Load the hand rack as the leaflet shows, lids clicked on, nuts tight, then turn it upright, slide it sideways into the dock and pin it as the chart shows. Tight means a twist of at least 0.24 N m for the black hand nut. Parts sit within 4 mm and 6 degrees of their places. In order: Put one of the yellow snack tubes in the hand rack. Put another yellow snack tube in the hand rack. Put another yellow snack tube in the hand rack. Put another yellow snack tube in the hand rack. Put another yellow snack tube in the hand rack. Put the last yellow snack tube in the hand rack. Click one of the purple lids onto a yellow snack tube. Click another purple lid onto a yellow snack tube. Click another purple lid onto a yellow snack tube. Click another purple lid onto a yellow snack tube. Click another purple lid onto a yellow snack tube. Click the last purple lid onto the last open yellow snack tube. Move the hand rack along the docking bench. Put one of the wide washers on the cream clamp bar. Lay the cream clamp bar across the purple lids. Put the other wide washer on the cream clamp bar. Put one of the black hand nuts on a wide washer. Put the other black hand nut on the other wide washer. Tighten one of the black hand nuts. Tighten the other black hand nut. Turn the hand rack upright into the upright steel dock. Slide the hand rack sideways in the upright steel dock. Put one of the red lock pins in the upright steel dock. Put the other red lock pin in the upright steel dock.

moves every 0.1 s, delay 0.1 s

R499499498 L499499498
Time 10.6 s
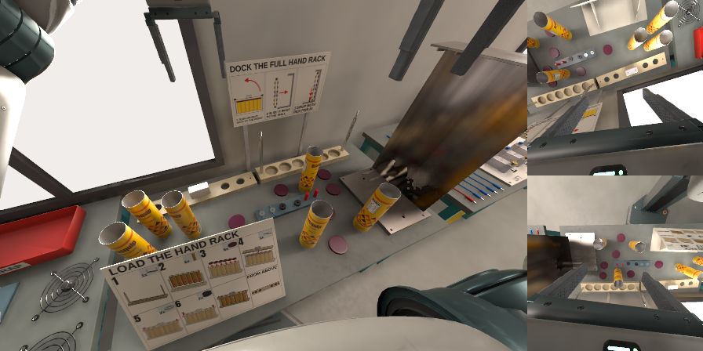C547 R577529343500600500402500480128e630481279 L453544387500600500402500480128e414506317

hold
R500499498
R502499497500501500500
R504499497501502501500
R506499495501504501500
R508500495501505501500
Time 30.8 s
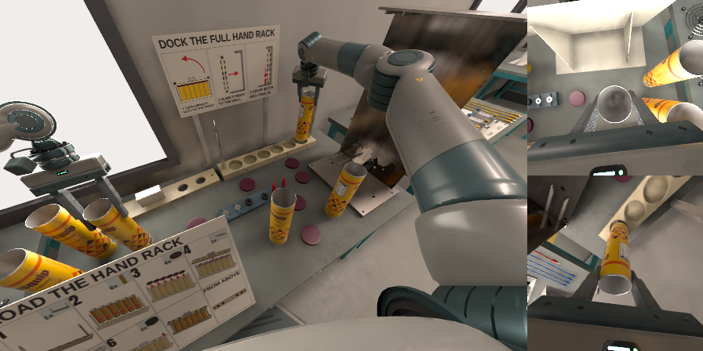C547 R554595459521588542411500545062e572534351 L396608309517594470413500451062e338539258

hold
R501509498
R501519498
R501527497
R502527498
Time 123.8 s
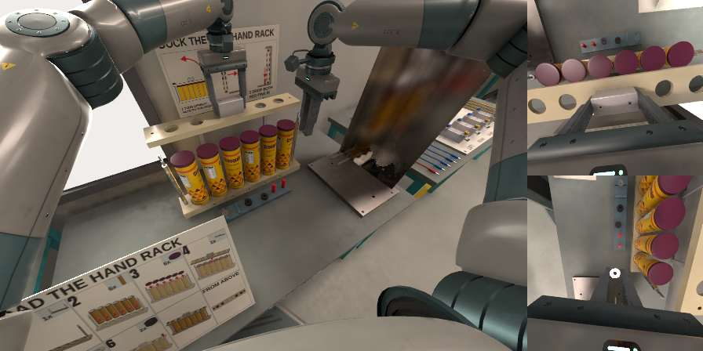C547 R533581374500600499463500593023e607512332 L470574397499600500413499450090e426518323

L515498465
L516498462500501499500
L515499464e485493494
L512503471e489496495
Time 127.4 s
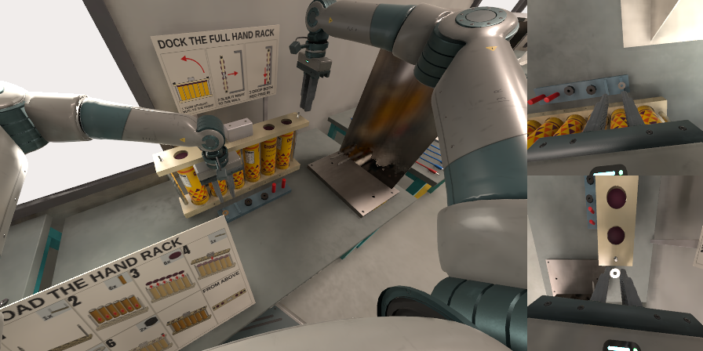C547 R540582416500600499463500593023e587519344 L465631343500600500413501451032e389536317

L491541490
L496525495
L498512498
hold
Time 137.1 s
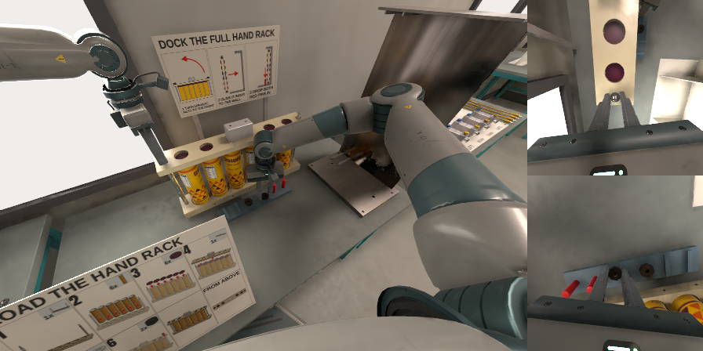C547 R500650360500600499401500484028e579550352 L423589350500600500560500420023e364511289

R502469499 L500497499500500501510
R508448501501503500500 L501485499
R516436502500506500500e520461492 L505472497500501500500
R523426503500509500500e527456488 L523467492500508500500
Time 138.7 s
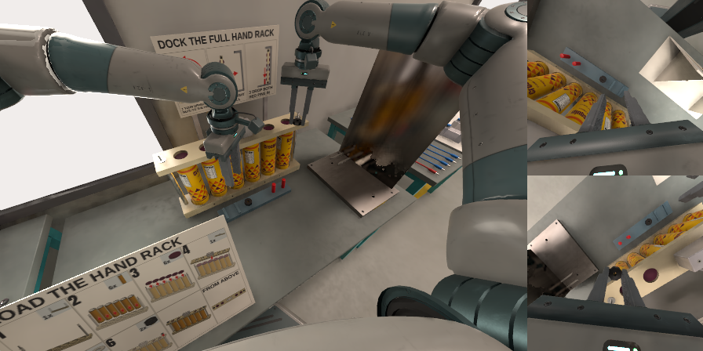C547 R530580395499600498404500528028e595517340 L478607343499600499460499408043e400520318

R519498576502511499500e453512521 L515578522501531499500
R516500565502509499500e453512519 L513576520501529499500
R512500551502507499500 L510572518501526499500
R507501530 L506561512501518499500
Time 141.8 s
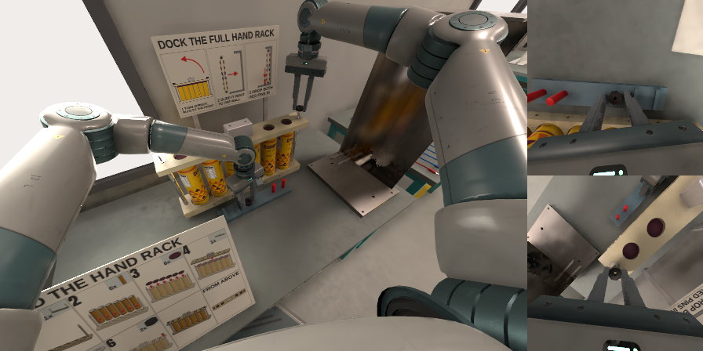C547 R534582414500600500408500540028e585520345 L483650352500600500426500433043e409550326

R499515498
R499511498
hold
hold
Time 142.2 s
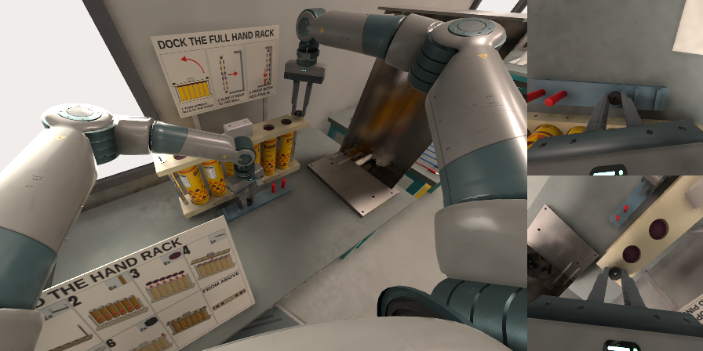C547 R534587413500600500408500540029e586522345 L483650352500600499426499433029e409550326

hold
hold
L499486498
L498472497500498500500
L494455490501484500500
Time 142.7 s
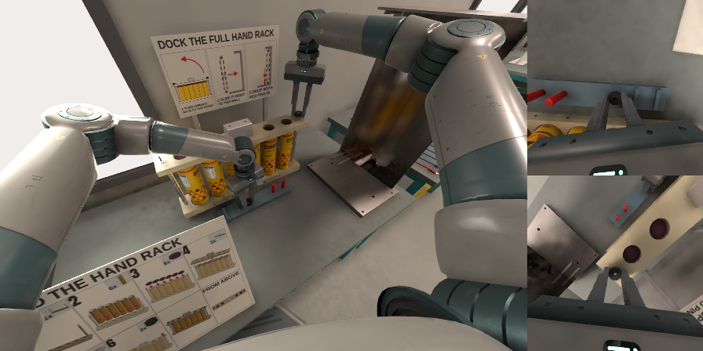C547 R534587413500600500408500540028e586522345 L483649352500600500426500433029e409548326

L488447482500467500500e482462491
L483443474500452500500e476457487
L479442469499444500500e475455484
L478442466499440500500e473455481
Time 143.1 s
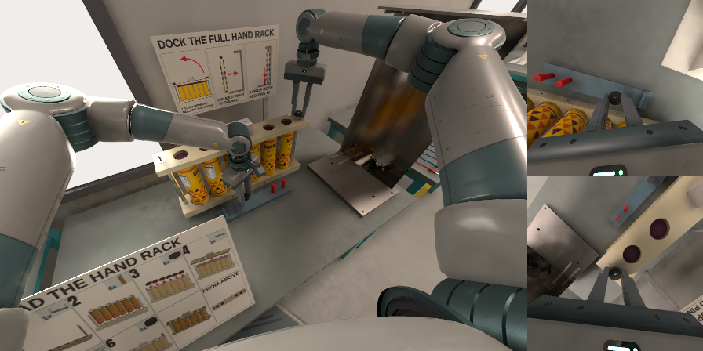C547 R534586413500600500408500540028e586522345 L481634348500600501448500415029e404538323

L478442466499438500500e474454478
L478442466499437500500e475453475
L477442466499437500500
L476444468499437500500
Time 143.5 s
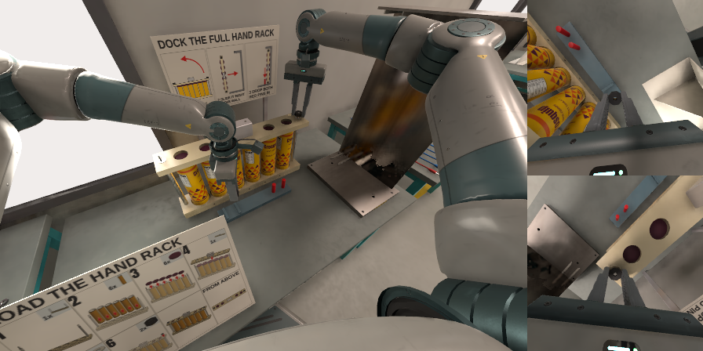C547 R534586413500600500408500540028e586522345 L473613336500600500522500403029e393518314

L475447472499437500500
L473451478499437500500e479457466
L472455484499437500500
L469460491499438501500
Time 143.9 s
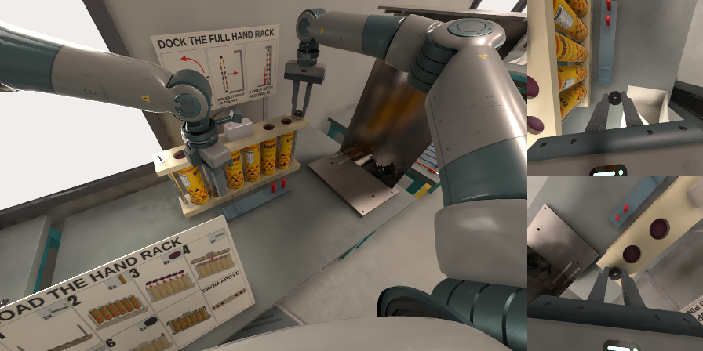C547 R534586413500600500408500540028e586522345 L466598329501600500575500434029e387508306

L467465498500438501500
L464470506500438501500e483476468
L462475513500437500500e485479470
L459480520500438500500
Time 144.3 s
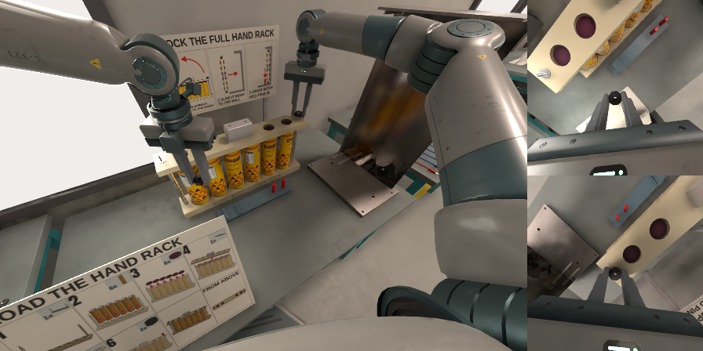C547 R534587413500600500408500540028e586522345 L456586328500600500600500499029e380497294

L457485527500438500500
L455490533500439501500
L455494537500440501500
L460497535500449501500
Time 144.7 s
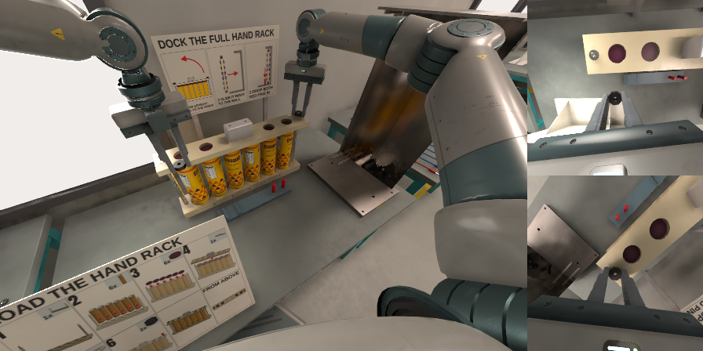C547 R534586413500600500408500540028e586522345 L442581336501600499577500564029e376492286

L468498529501460501500e502498500
L480499518501476501500e503498501
L490499508501488501500
hold
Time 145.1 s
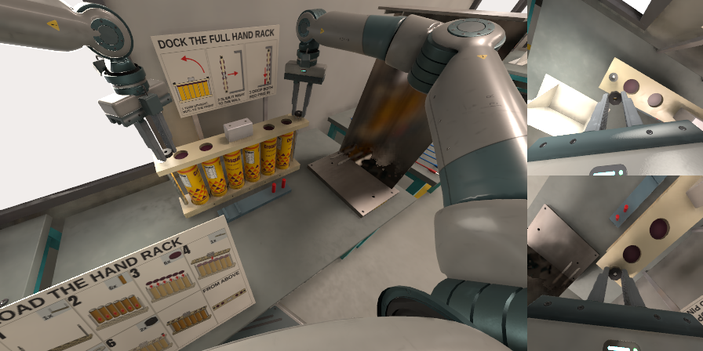C547 R534586413500600500408500540028e586522345 L431580346500600499536500593029e375491285

hold
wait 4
L501500498
hold
hold
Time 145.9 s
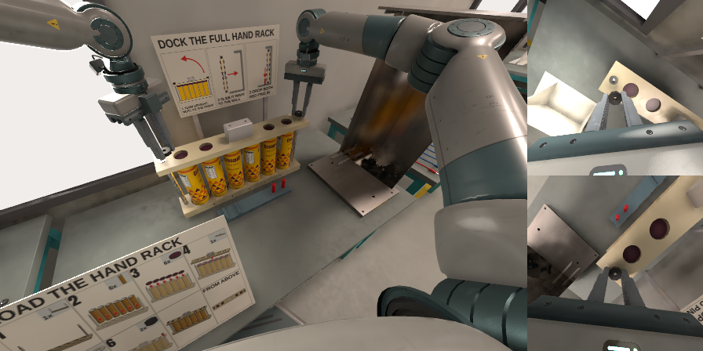C547 R534586413500600500408500540028e586522345 L430580347500600500533500594029e376491285

hold
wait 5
L491500502
L482500505
L475501508
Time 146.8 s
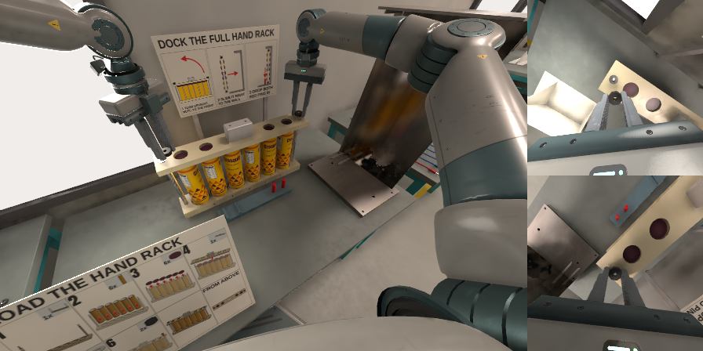C547 R534586413500600500408500540028e586522345 L430580347500600500533500594029e376491285

L475502508
L482507505
L490511502e492514505
L496514500e492517507
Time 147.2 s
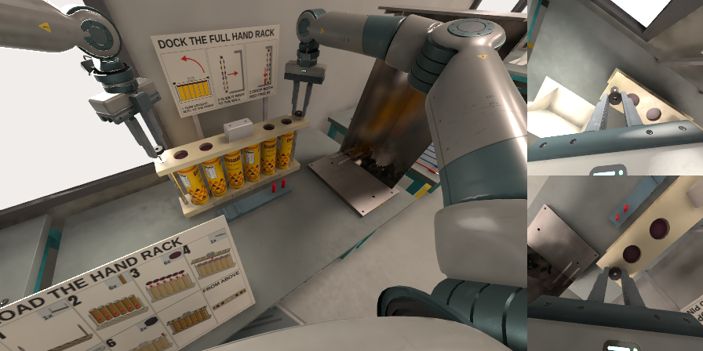C547 R534586413500600500408500540028e586522345 L423581350500600500533500594029e372494284

L499515499e492519508
L499511499
L499506499
hold
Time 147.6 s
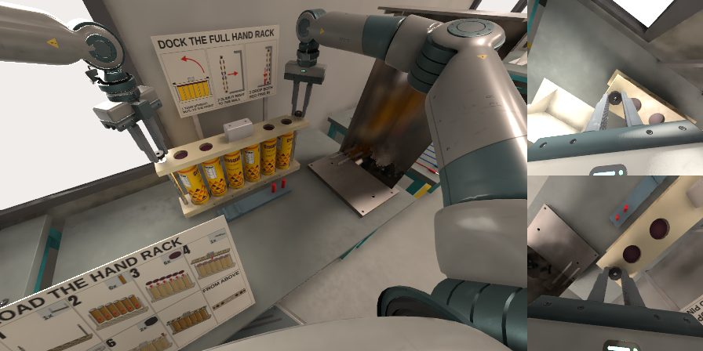C547 R534586413500600500408500540028e586522345 L422586350500600500533500594029e370499286

hold
R499501498500524500500 L499499499501524500500
R499501498500548500500 L499499499501548500500
R499501498500568500500e494494500 L499499499501568499500
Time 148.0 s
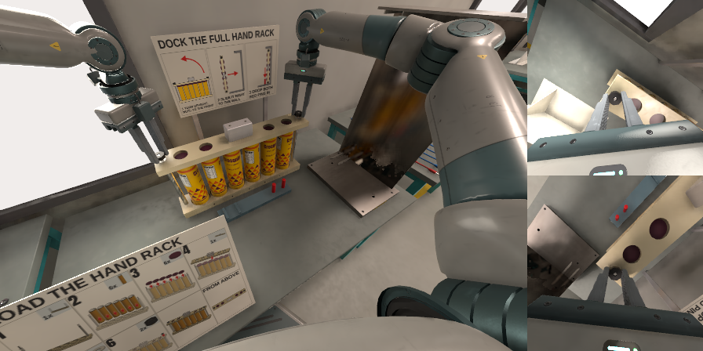C547 R534586413500600500410500544028e586522345 L422587350500600500537500593029e369500286

R499501498500574500500 L499499499501574499500
R499501498500576500500 L499499499501576499500e492519505
R499501498500576500500 L499499499500576499500
R499501498500577500500 L499499500500576499500
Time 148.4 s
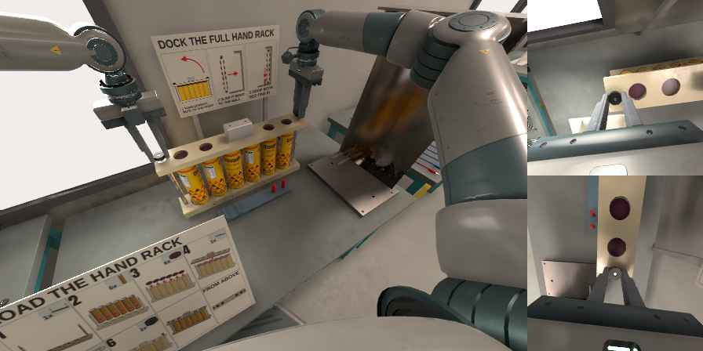C547 R534587413500600500467500594028e586520345 L422587350500600500592500539029e366506287

R499501498500577500500e492492499 L499499500500576499500e494519505
R499501498500577500500 L500499499500577499500
R499501499500576500500 L500499499500577499500
R499501499500576500500 L500499499500577499500e496516505
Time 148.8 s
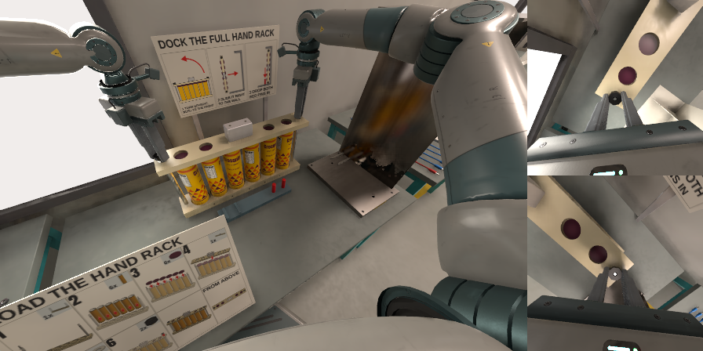C547 R534586413500600500560500580028e584516344 L422587350500600500584500446029e363513289

R499501499500576499500 L500499499500577499500
R499501499500577499500 L500499499500577499500
R499501499500577499500 L500499499500577499500e497516505
R500501499500577499500e488489498 L500499499500576499500
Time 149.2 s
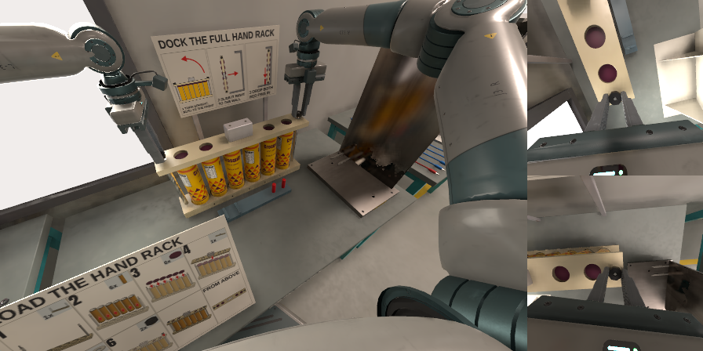C547 R534587413500600500598500518028e583513343 L422587350500600500523500403029e362517289

R500501499500576499500 L500499499500576500500
R500501499500576499500 L500499499500577500500
R500501499500576499500 L500499498500577500500e499513505
R500501499500576499500 L500499498500577500500
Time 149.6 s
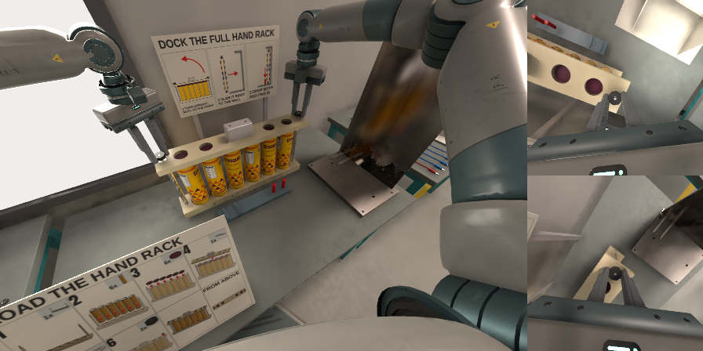C547 R534587413500600500578500438028e581509342 L422587350500600500441501419029e361521290

R500501499500576499500 L500499498500577500500
R500501499500576499500 L500499498500577500500e500513505
R501501499500573499500 L500499498500573500500
R501501498500553499500 L500499498500552500500
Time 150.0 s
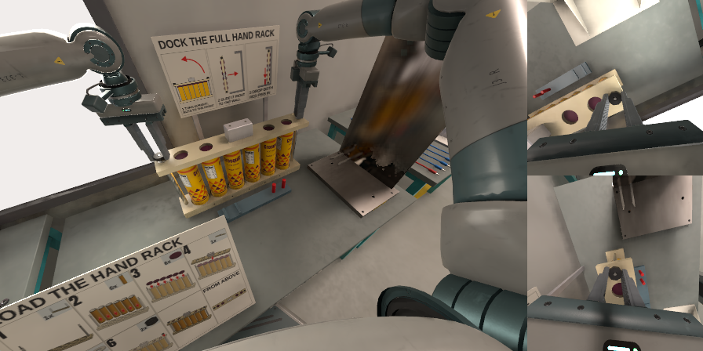C547 R534587413500600500493500400028e577504340 L422587350501600500400501504029e360526292

R501501498500530500500 L500499498500529500500
hold
hold
hold
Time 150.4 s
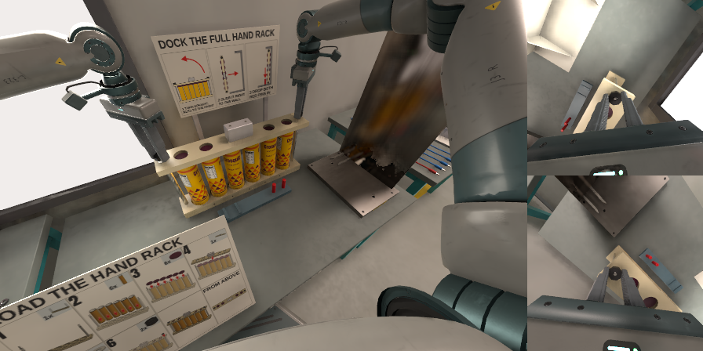C547 R534587413500600500459500409028e577503340 L422587350501600500408501538029e360527292

hold
R500501498500500499514 L499499498500500500515
R500501498500500499510 L499499498500500500510
hold
